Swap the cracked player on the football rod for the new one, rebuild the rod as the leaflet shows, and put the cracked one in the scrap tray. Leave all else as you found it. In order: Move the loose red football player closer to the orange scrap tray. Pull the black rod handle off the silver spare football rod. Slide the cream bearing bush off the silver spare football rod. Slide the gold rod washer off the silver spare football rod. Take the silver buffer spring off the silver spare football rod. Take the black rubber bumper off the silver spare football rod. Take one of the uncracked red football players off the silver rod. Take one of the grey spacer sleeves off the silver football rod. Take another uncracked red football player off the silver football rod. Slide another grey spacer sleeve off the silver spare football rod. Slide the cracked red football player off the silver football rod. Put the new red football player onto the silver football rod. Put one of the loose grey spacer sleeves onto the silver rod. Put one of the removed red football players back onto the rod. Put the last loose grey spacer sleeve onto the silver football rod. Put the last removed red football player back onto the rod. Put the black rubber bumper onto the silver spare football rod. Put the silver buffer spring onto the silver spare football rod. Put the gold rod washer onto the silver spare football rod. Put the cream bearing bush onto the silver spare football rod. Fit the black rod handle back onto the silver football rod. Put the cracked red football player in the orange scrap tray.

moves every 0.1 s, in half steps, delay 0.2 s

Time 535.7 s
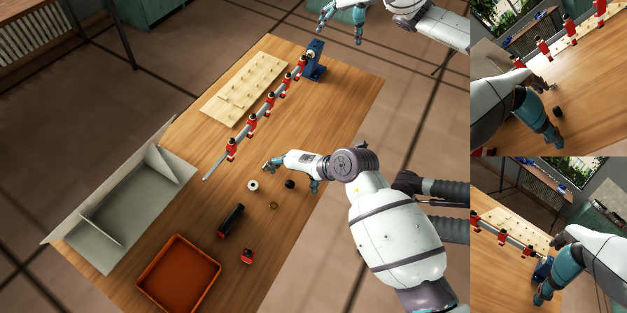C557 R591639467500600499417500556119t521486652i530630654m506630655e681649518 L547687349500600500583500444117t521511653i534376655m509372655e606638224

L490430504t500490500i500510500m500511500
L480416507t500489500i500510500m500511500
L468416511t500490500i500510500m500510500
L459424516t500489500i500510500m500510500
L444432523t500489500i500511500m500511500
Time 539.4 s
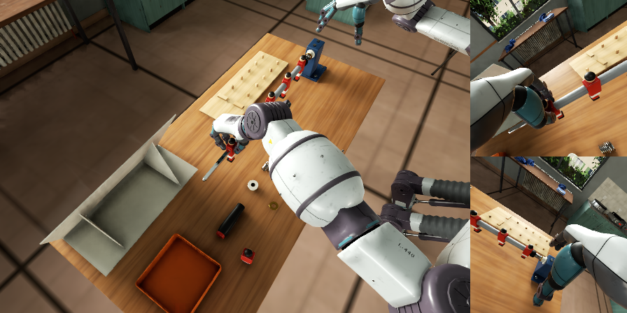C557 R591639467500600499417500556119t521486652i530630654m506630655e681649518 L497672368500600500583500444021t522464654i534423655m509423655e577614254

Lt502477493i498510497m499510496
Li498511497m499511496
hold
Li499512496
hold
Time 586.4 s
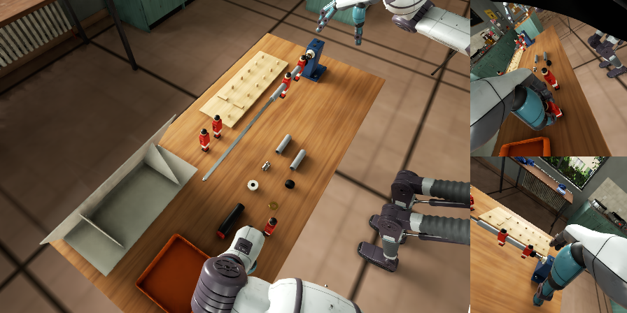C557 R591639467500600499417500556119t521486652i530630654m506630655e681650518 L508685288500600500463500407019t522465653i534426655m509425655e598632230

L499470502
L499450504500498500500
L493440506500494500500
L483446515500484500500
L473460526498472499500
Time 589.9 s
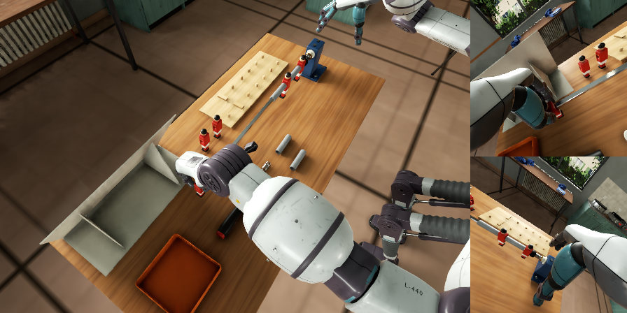C557 R591639467500600499417500556119t521486652i530630654m506630655e681650518 L475672336500600500583500444018t521465653i534426655m509426655e582617247

L510500513
L511500511
L509500510
L507500509
L507498509
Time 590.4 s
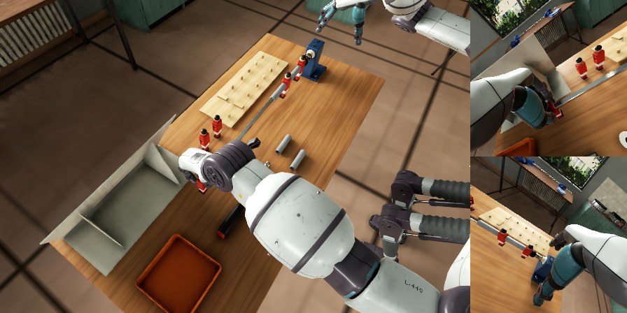C557 R591639467500600499417500556119t521486652i530630654m506630655e681650518 L476672339500600500583500444018t522464653i534426655m509425655e582616247

L509498510
L509500510
L509500510
L509498510e497506501
L509498510
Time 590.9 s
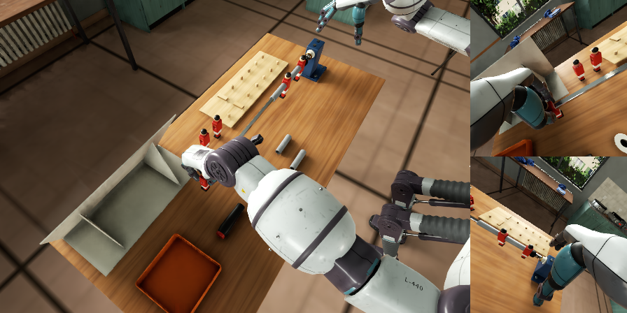C557 R591639467500600499417500556119t521486652i530630654m506630655e681650518 L478672341500600500583500444018t522464653i534426655m509425655e582616247

L507500509
L507500509
hold
hold
L502500501
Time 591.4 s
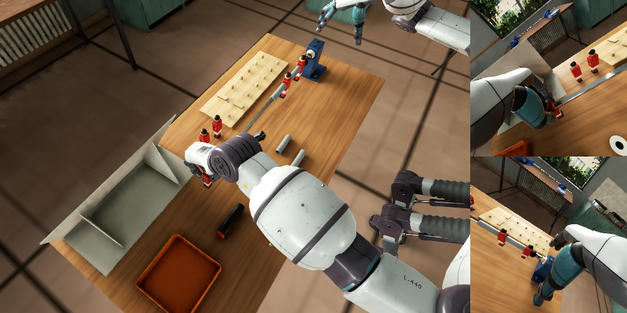C557 R591639467500600499417500556119t521486652i530630654m506630655e681650518 L480672344500600500583500444018t522464653i534426655m509425655e582616247

hold
Lt501483495i498510496m500510496
Lt500494499i499504499m500503499
L502500501t500501500i500499500m499500500
L504500501m499499500
L503500503t500501500i500499500
Lm500499500
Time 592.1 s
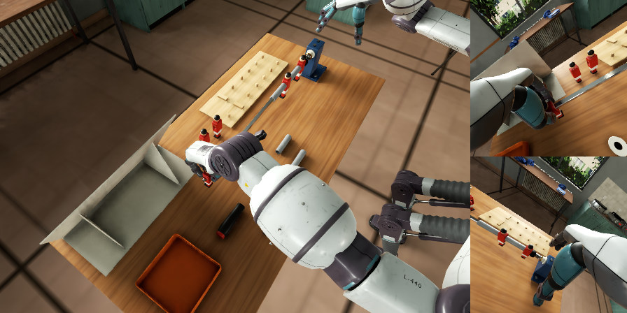C557 R591639467500600499417500556119t521486652i530630654m506630655e681650518 L480672344500600500583500444020t522466654i533425655m509424655e582616247

L501498503t500503500i500498500m500498500
L502486501t500505499i500493499m501493499
L502468501t500503500i500493499
L500442500t500499500i500496500m501496500
L500424500i500499500
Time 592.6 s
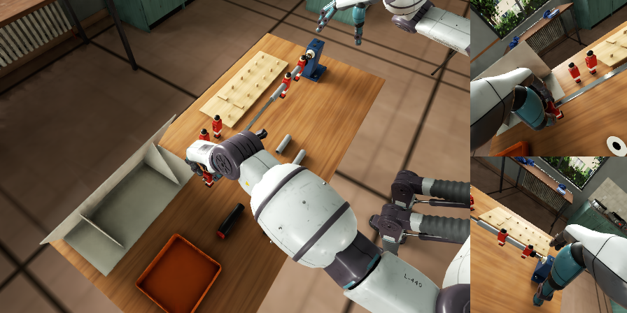C557 R591639467500600499417500556119t521486652i530630654m506630655e681650518 L481671345500600500583500444028t521469653i534421655m508421655e582616248

L504416501t500497500
L511420504m500501500
L523444507
L538476513
L561514520
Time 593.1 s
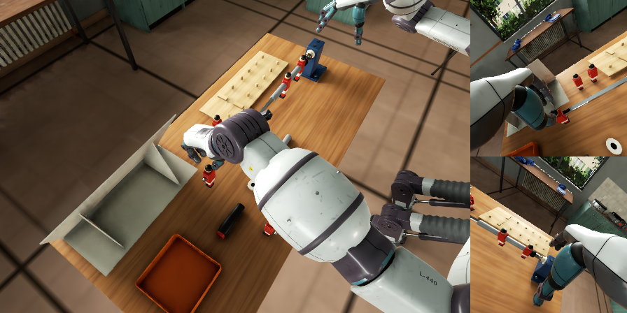C557 R591639467500600499417500556119t521486652i530630654m506630655e681650518 L481653345500600500583501444030t521467653i534417655m509417655e582611248

L581540528
L596556534
L604562537
L608566536500500500500
L610566537
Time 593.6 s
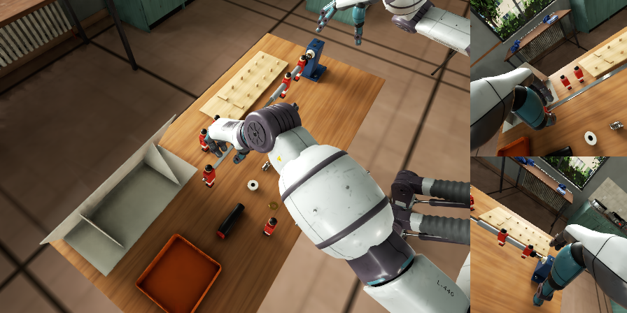C557 R591639467500600499417500556119t521486652i530630654m506630655e681650518 L498657351499600500583501444029t521467653i534417655m509417655e586615243

L609566539
L609568539503500499500
L607568538e506524491
L606566536e501518496
L598560535500502500500e495510502
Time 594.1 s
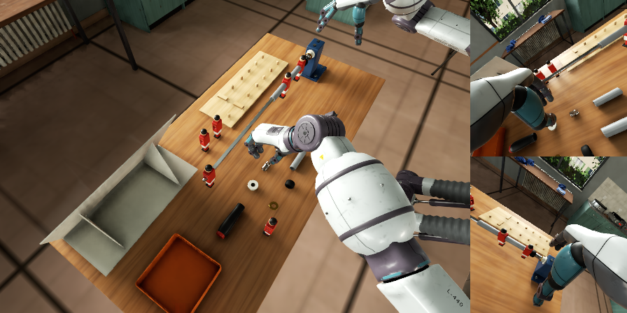C557 R591639467500600499417500556119t521486652i530630654m506630655e681650518 L526674360498600501583502444029t521467653i534417655m509417655e590622237

L587550530
L564538523
L540524514
L517512507
L504504501
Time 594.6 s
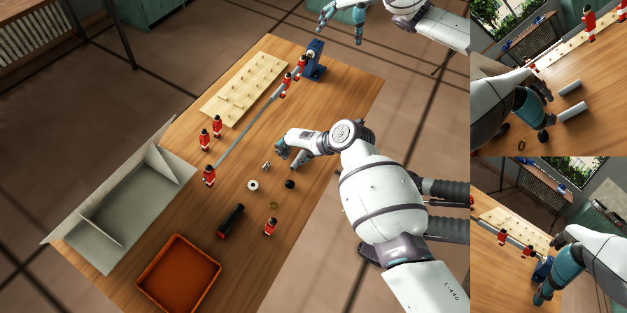C557 R591639467500600499417500556119t521486652i530630654m506630655e681650518 L550687368497600501583503444029t521467653i534417655m509417655e589624238

L500500500
hold
L502500501
L506504507
L513508516
L522516526
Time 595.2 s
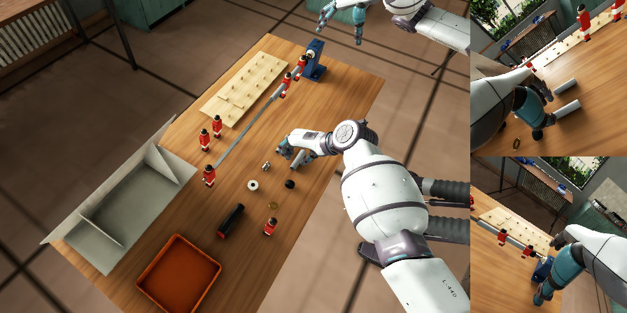C557 R591639467500600499417500556119t521486652i530630654m506630655e681650518 L552689369498600501583502444029t521467653i534417655m509417655e589624238

L525526529500502500500
L519538523
L509546510
L503542503
L500532500502500501500
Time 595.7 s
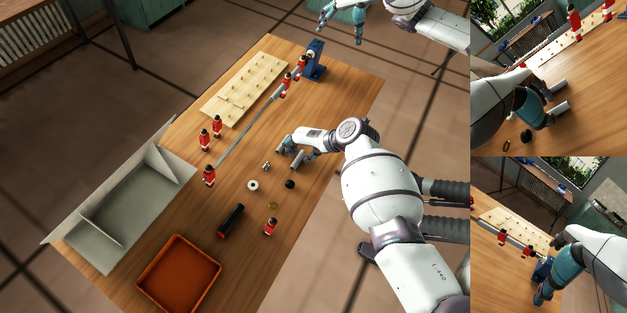C557 R591639467500600499417500556119t521486652i530630654m506630655e681650518 L557694375498600501582502443029t521467653i534417655m509417655e584621244

L500516500
hold
hold
hold
Lt500497500i500503500m500504500
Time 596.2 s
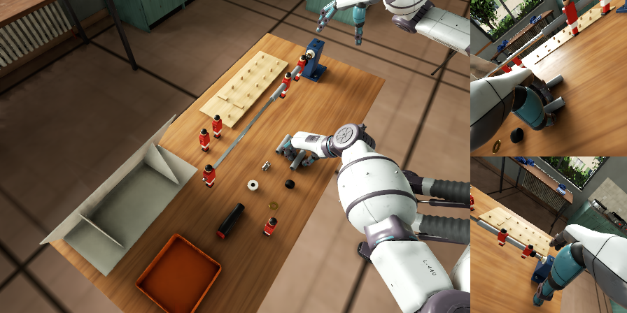C557 R591639467500600499417500556119t521486652i530630654m506630655e681650518 L558700375498600502582503443029t521467653i534417655m509417655e583622245

Lt500496500i500505500m500506500
Lt500495500m500506500
Lt501495500i500505500m500506500
Lt501494500i500505500m500506500
Lt501494500i500505500m500506500
Lt500498499i500505500m500501499
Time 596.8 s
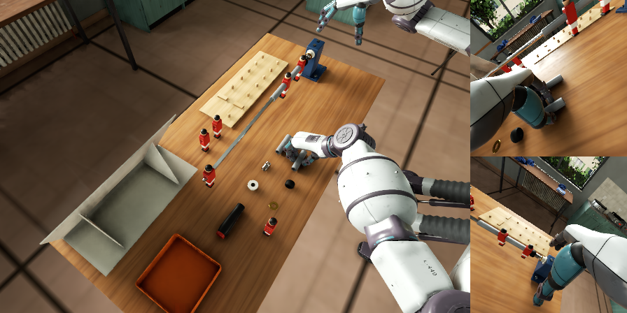C557 R591639467499600499417500556119t521486652i530630654m506630655e681650518 L558700375498600502582503443020t521464654i534423655m509425655e583622245

Lt501492498i500502499m499503498
Lt502483495i499505497m499507496
Lt503474492i498509496m499511495
Lt503474492i498510497m499512495
Li498510497
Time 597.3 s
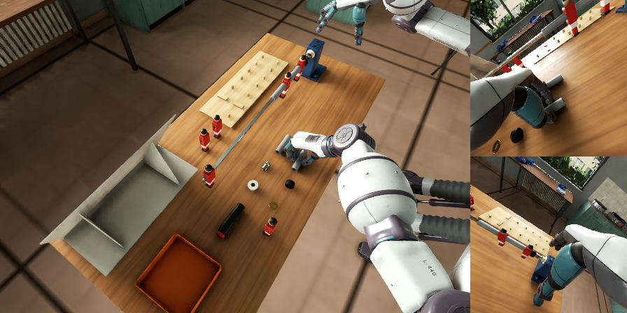C557 R591639467500600499417500556119t521486652i530630654m506630655e681650518 L558700375498600502582503443016t521463653i534426654m509427654e583622245

hold
hold
L497490501
L496474499
L493454495
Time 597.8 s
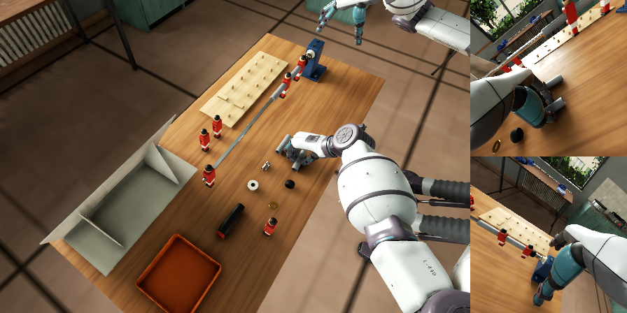C557 R591639467500600499417500556119t521486652i530630654m506630655e681650518 L558700375498600502582503443015t521462653i533426654m509428655e583622245

L489446485
L473454466
L453468445
L430478421
L417480405
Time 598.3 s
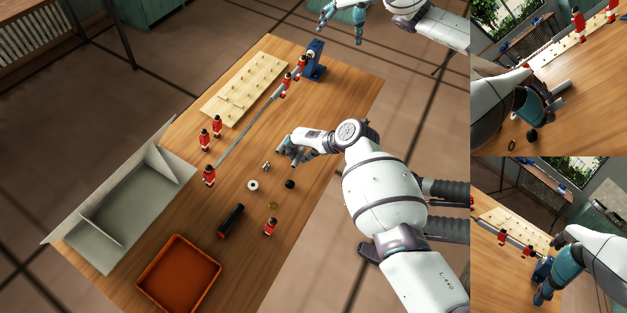C557 R591639467499600499417500556119t521486652i530630654m506630655e681650518 L553690370497600502582503443015t521462653i533426654m509428655e587622240

L410482396499500497500
L407480397t501476492i499511496e550542462
L403480403
L399480408
L390476418
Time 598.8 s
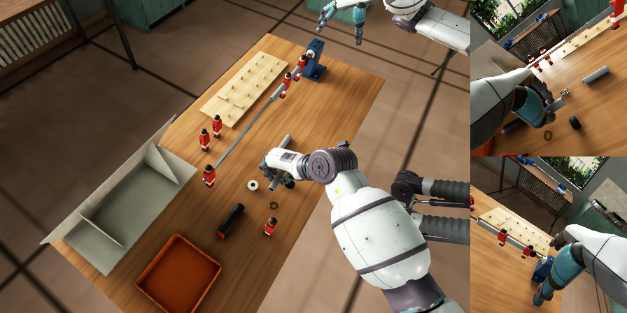C557 R591639467499600499417500556119t521486652i530630654m506630655e681650518 L531685346499600502582502443014t521462653i534426654m509428655e602636227

L386476425
L379476435497498501500
L376478444
L371476456498498499500
L370476464
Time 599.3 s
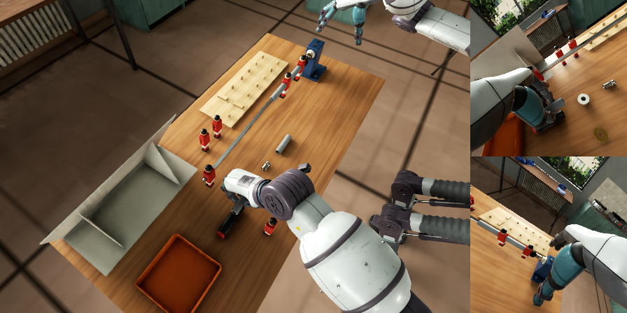C557 R591639467499600500417500556119t521486652i530630654m506630655e681650518 L502679326500600501582501443014t520462653i534426654m509427655e602636227

L373476473
L384480482e437450561
L412482500
L445488515
L481492531
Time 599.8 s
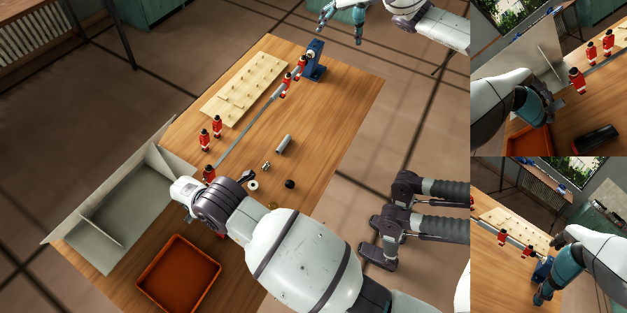C557 R591639467500600500417500556119t521486652i530630654m506630655e681650518 L471673319501600501583499444014t520462653i534426654m509427655e588621240

L507496542499498502500
L518498542
L518500531
L512502518
hold
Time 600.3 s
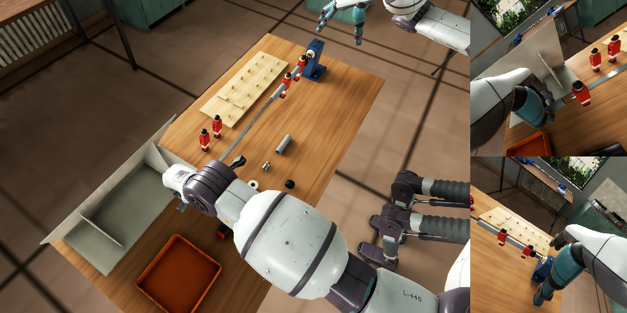C557 R591639467500600500417500556119t521486652i530630654m506630655e681650518 L468672327500600500583500444014t520462653i534426654m509427655e582617246

hold
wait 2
L503500503
L504500506
L505500509
L506500511
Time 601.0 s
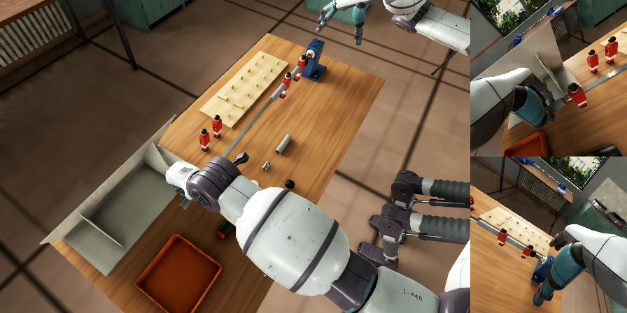C557 R591639467500600499417500556119t521486652i530630654m506630655e681650518 L469672328500600500583500444014t520462653i534426654m509427655e583617246

L506500511
L507500509
L507500509
L507500509
L503498508
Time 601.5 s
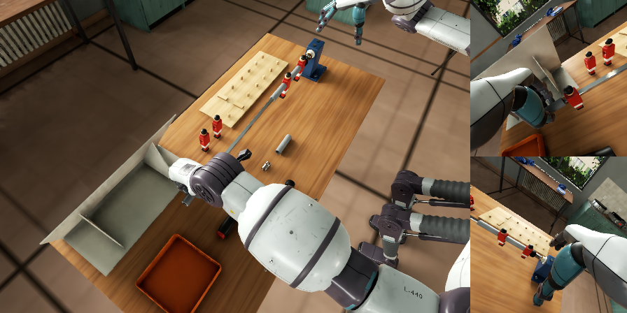C557 R591639467500600499417500556119t521486652i530630654m506630655e681650518 L471672331500600500583500444014t520462653i534426654m509427655e582616246

hold
hold
hold
L507500509
L513500520
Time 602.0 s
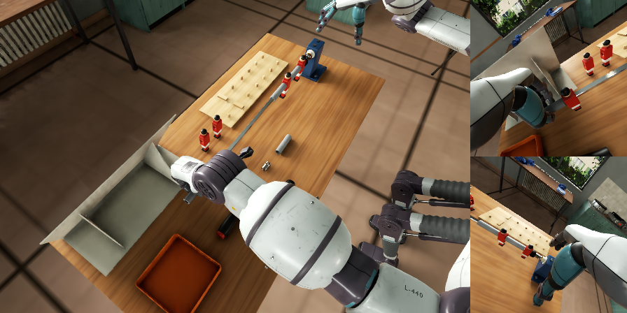C557 R591639467500600499417500556119t521486652i530630654m506630655e681650518 L472672332500600500583500444014t520462653i534427654m509427655e582616246

L525498540
L536498555
L542500562
L540500561t504476492e492498510
L533500547
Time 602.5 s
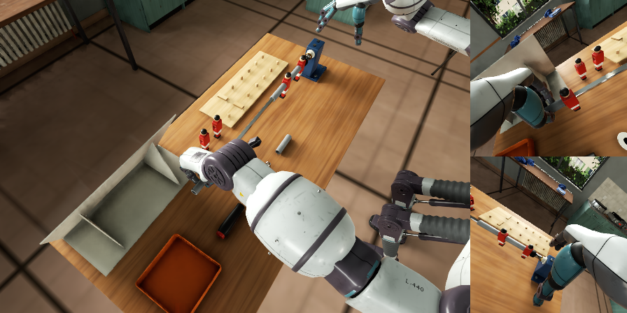C557 R591639467500600500417500556119t521486652i530630654m506630655e681650518 L478672341500600500583500444014t520462653i534427654m509427655e582615247

L522500532
L511498515
hold
hold
hold
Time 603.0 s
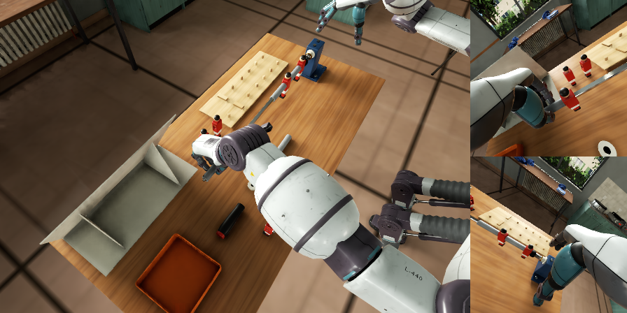C557 R591639467500600499417500556119t521486652i530630654m506630655e681650518 L484672350500600500583500444014t520462653i534427654m509427655e581614249

L500500500t502488497i499505498m500507497
L501500503t499500500i500501500m500501500
Lt500501500i500499500m500499500
hold
L502500501t501500500i500499500m500499500
L501498503i500499500m500499500
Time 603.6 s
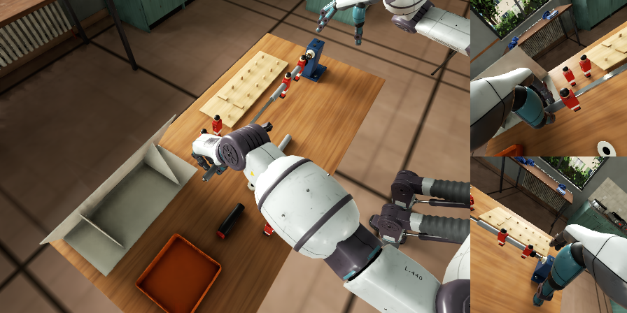C557 R591639467500600499417500556119t521486652i530630654m506630655e681650518 L484672350500600500583500444018t520464654i534425654m509426655e581614249

L501484503t500504500i500495500m500495500
L501466503t501508499i500491500m500489499
L502440505t501510499i500489500m500488499
L501424513t501510500i500488501m500488500
L501428537t500509500i500489500m500490500
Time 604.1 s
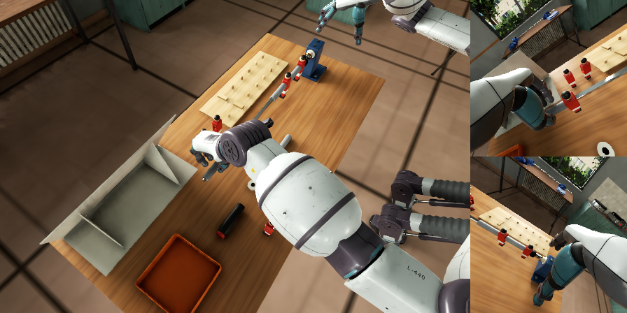C557 R591639467500600499417500556119t521486652i530630654m506630655e681650518 L484668351500600500583500444031t521470653i534418654m509417655e581614249

L498446564498500499500t500510500i500489500m500490500
L498466598i500492500m500492500
L496478623e455452586
L498486637e453456597
L499492637e455462603
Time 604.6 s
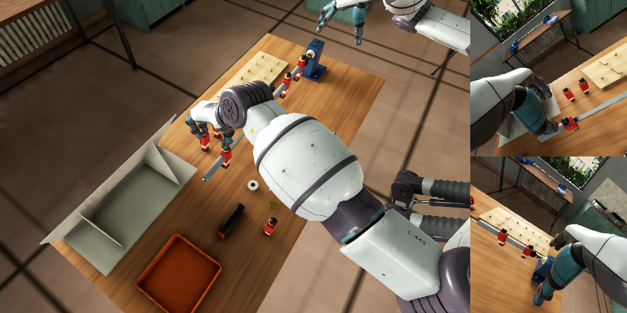C557 R591639467500600500417500556119t521486652i530630654m506630655e681650518 L484653369500600500583500444062t521484653i534401655m509401655e574602263

L498506624
L499524605
L498552575
L498568549
L497566523
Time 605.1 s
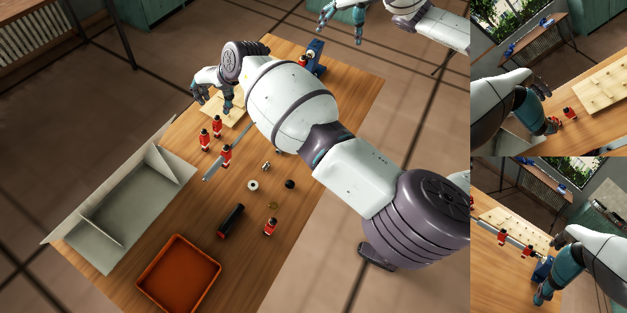C557 R591639467500600500417500556119t521486652i530630654m506630655e681650518 L484655397501600499583499444063t521484653i534401655m509400655e566595283

L499550508
L500524500
L503508499
hold
L500500500
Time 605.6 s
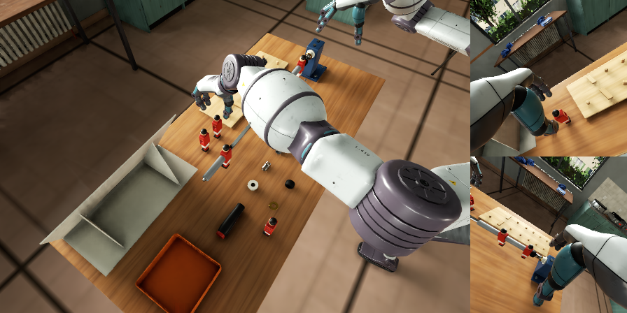C557 R591639467500600500417500556119t521486652i530630654m506630655e681650518 L484667402500600500583500444063t521484653i534401655m509400655e563597289

L498502499t500496501i500502500m500502500
L500512500t500493501i500505500m500505500
L500524500t500494500i500505500m500505500
L500540500t500495500i500505500m500506500
L501552498t500496500i500506500m500506500e494522500
L503558499t500496500i500506500m500506500e494524498
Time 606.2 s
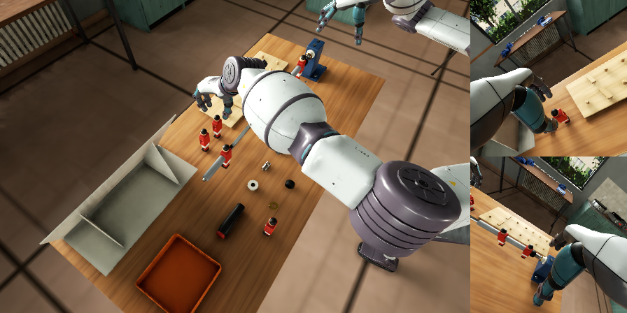C557 R591639467500600499417500556119t521486652i530630654m506630655e681650518 L484669402500600500583500444053t521479654i534405655m509405655e563598288

L501558498t500496500i500506500m500506500e493524502
L500546500t500495500i500506500m500506500
L500534500t500495500i500506500m500506500
L502518501t500495500i500506500m500506500
Lt500495500i500506500m500506500
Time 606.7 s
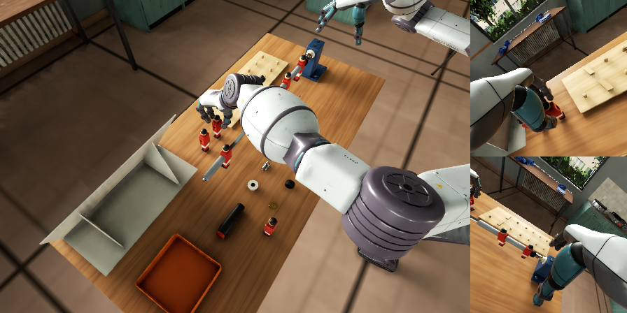C557 R591639467500600499417500556119t521486652i530630654m506630655e681650518 L484683402500600500583500444038t521473654i534414655m509414655e561603289

Lt500494500i500506500m500506500
Lt500494500i500506500m500506500
Lt500494500i500506500m500506500
Lt500495499i499503499m500502499
Lt501486496i498506498m500505497
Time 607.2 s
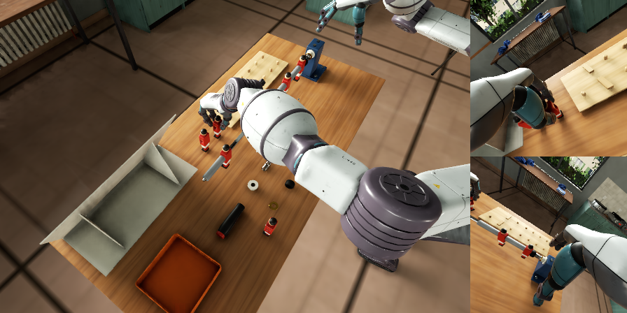C557 R591639467500600499417500556119t521486652i530630654m506630655e681650518 L484685402500600500583500444022t521465654i534423655m509423655e561604289

Lt502477492i498510496m499509495
Lt502475492i498512496m499511495
Li498513495m499513495
hold
Li498513496
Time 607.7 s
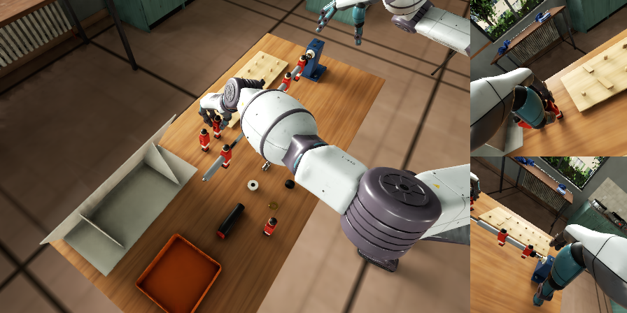C557 R591639467500600499417500556119t521486652i530630654m506630655e681650518 L484685402500600500583500444018t521463653i534424655m509424655e561604289

Lt503476492m499512495
hold
L500496500
L500484500
L500470500
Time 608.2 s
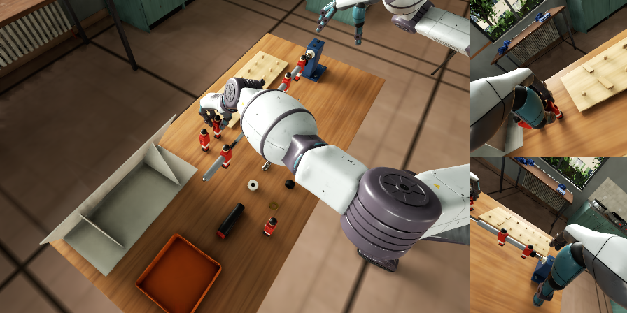C557 R591639467500600499417500556119t521486652i530630654m506630655e681650518 L484685402500600500583500444018t521463653i533424655m509424655e561604289

L500454500
L501444498
L500434496
L499430491
L498426484
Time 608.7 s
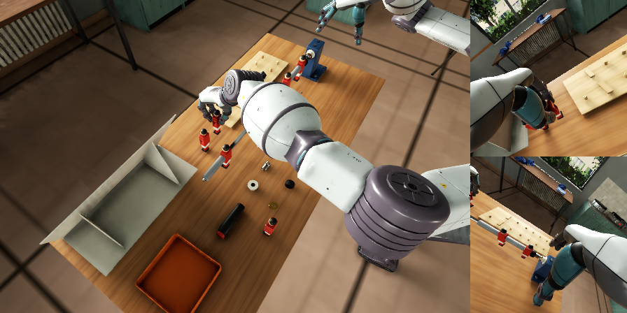C557 R591639467500600499417500556119t521486652i530630654m506630655e681650518 L484677402500600500583500444018t521463653i533424655m509424655e562601288

L496420477e512484481
L492414467
L490412455
L485412434
L482416415
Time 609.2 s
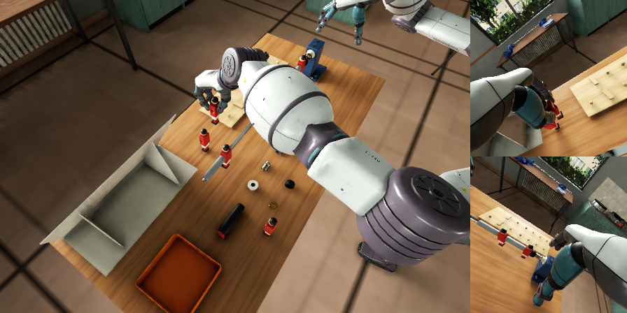C557 R591639467500600499417500556119t521486652i530630654m506630655e681650518 L483657397500600500583500444018t521463653i533424655m509424655e565596284

L477430396
L472450381
L470484370e525536430
L470514370
L470546374
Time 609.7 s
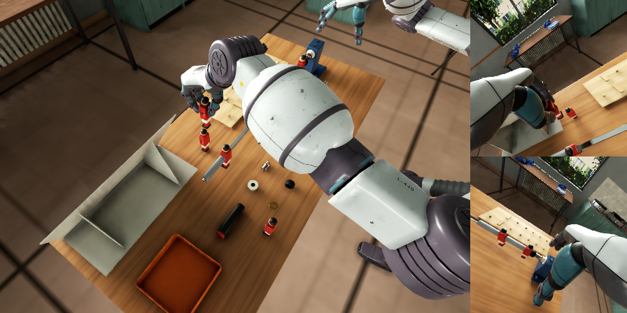C557 R591639467499600499417500556119t521486652i530630654m506630655e681650518 L478638374500600500583500444018t521463653i533424655m509424655e572595271

L472564386
L475584395
L478594403
L479596412
L483588422
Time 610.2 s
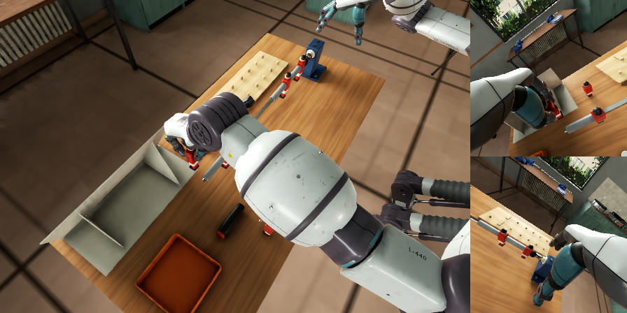C557 R591639467499600499417500556119t521486652i530630654m506630655e681650518 L471649343500600500583500444018t521463653i533424655m509424655e578607255

L495572448
L506552479
L518530509
L525516529
L525506534
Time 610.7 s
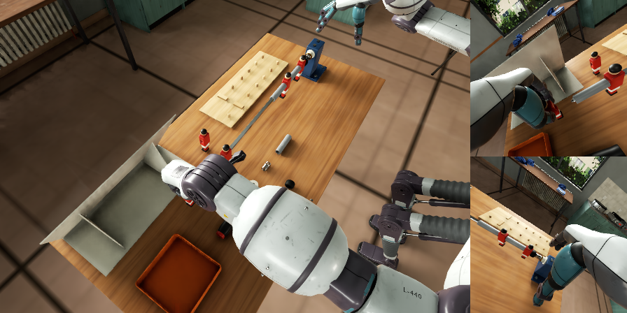C557 R591639467500600500417500556119t521486652i530630654m506630655e681650518 L468670327500600500583500444018t521463653i533424655m509424655e582616247

L521502530
L511500515
L504498506
hold
hold
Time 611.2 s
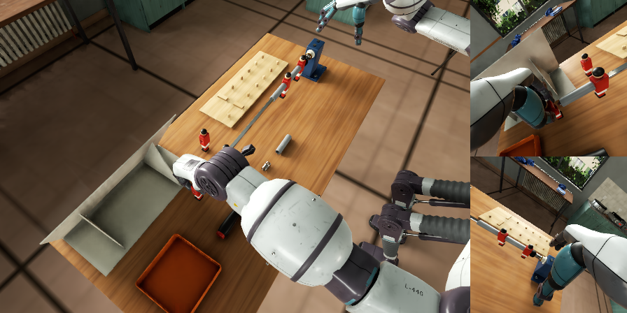C557 R591639467500600499417500556119t521486652i530630654m506630655e681650518 L473672334500600500583500444018t521463653i533424655m509424655e582616247

L501500503
L504500506
L506500507
L507500509t502477493
L507500509
L507500509
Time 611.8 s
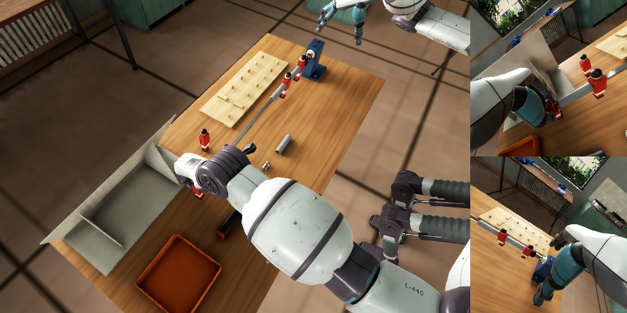C557 R591639467500600499417500556119t521486652i530630654m506630655e681650518 L474672335500600500583500444018t521463653i533424655m509424655e582616247

L507500509e501506498
L506500511e497508501
L506500511e500504500
L508498512
L507498509
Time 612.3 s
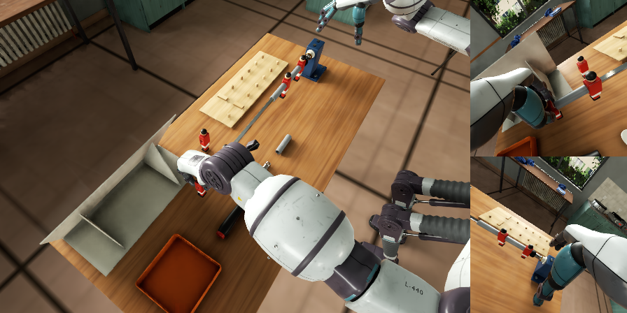C557 R591639467500600499417500556119t521486652i530630654m506630655e681650518 L476672337500600500583500444018t521463653i533424655m509424655e582617247

L507498509
L507498509
L508498512
L508498512
L508498512
